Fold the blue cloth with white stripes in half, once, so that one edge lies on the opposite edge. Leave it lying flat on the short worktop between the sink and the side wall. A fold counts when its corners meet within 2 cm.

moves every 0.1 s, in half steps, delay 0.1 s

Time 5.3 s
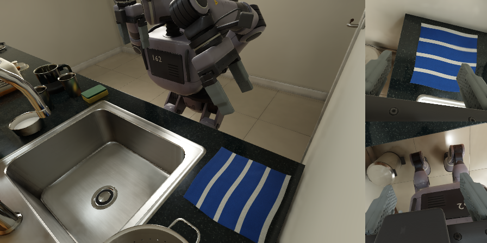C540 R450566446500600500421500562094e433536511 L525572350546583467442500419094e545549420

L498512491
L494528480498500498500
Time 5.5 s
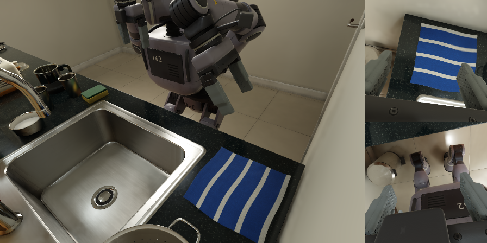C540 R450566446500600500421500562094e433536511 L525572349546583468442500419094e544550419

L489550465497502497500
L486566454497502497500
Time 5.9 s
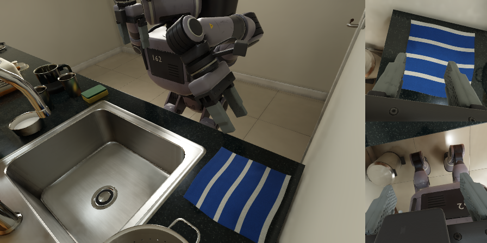C540 R450566446500600500421500562094e433536511 L523586340548581465441500419056e540555414

L481584440495504495500
L483584441495504495500
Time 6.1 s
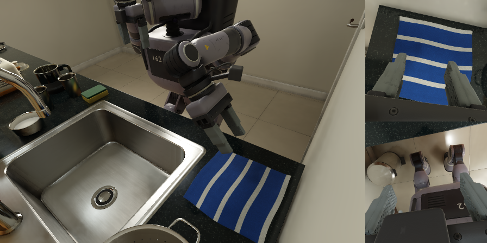C540 R450566446500600500421500562094e433536511 L521596333549579463440500420056e537560411

L484578445
L486568454497502497500
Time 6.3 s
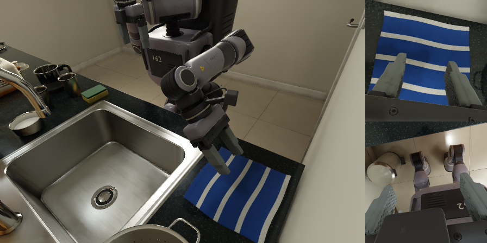C540 R450566446500600500421500562094e433536511 L519605327550578462439500421056e532565407

L489550467
L493530478498502500500
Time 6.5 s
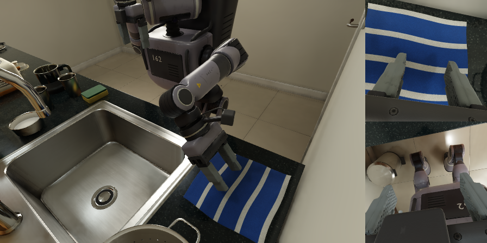C540 R450566446500600500421500562094e433536511 L518611323551577461439500421056e529569405

L496514489498502500500
hold
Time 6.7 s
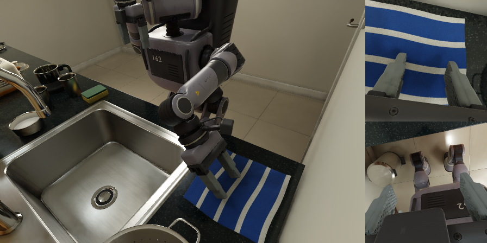C540 R450566446500600500421500562094e433536511 L518612322550577460438500421056e527571405

L500500500
hold
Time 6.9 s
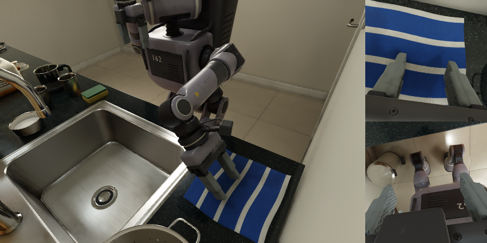C540 R450566446500600500421500562094e433536511 L518613322551576460438500422056e528571405

L500500498
L506508493
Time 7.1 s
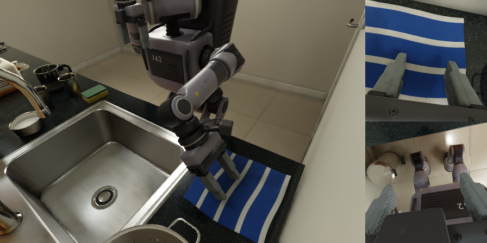C540 R450566446500600500421500562094e433536511 L518612321551576460438500422056e527571405

L509518488
L511524486
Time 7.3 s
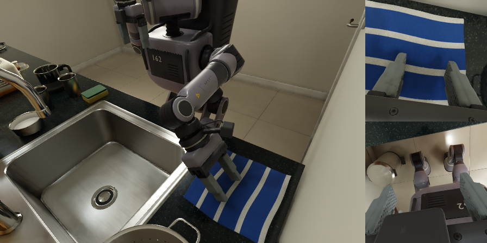C540 R450566446500600500421500562094e433536511 L519614320550577460438500422056e527572404

L511524488
L510522492
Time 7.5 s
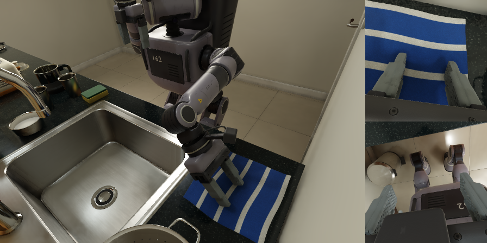C540 R450566446500600500421500562094e433536511 L520617319550577460438500422056e527574404

L507518497
L508514508e523502497
